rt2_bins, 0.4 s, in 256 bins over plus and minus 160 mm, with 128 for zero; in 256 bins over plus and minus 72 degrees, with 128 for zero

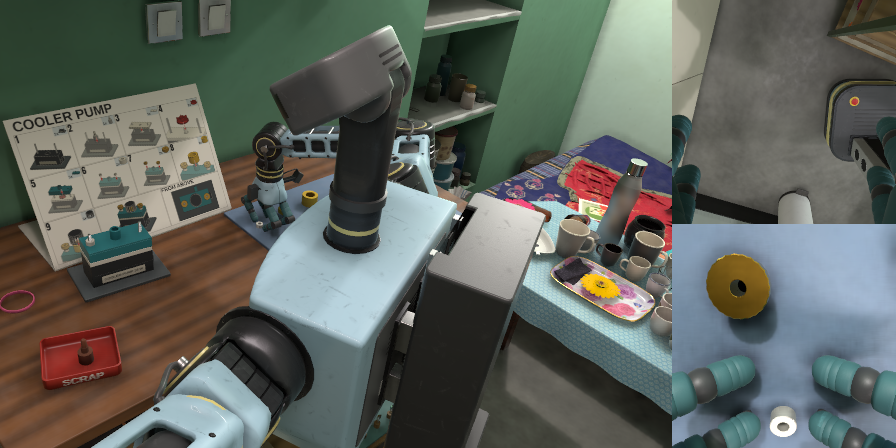R 437 -471 1, 0 0 -100, -92 40 0, 29, tips 19 -23 109, 19 22 109, -19 22 109, -19 -22 109. L 337 471 221, 0 0 -100, 0 -100 0, 112, tips 19 66 131, 19 -66 131, -19 -66 131, -19 66 131. Base. Camera -160 576 811, 32 -78 -55, -89 -44 11

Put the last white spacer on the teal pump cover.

0 128 128 128 128 128 128 221 128 135 128 128 122 129 128 121 128 128 133 128 128 128 128 128 128 128 0 128 128 128 128 128 128 128 128 128 128 128 128 128 128 128
